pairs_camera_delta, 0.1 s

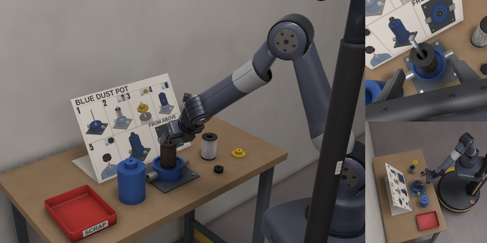R -23 56 1447, -31 40 86, 89 -20 41, 84. Camera 866, 2 -89 -45

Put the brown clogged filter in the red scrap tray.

position x=-3 y=+1 z=-2 rotation rx=+0.0 ry=-0.7 rz=+0.2
